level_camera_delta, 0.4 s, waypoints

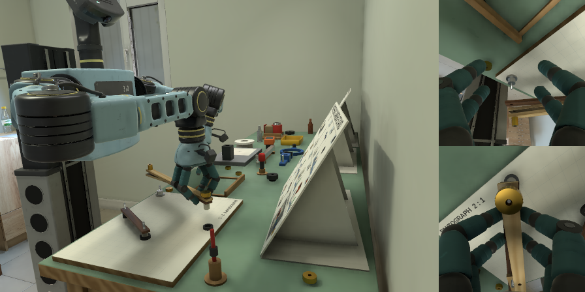R -66 259 702, 1 100 3, -85 2 -53, 12, tips 18 -15 128, 19 13 128, -19 13 129, -19 -14 129. L -103 247 936, -35 93 -12, 34 0 -94, 59, tips 19 38 131, 19 -38 131, -19 -37 132, -19 38 131. Base. Camera 326, -1 20 98, 100 5 0

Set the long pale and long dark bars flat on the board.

R499516502500500500488t500517492i500473485m500472483r500530482 L500500500500500500501t500500500i500500500m500500500r500500500 B500500500
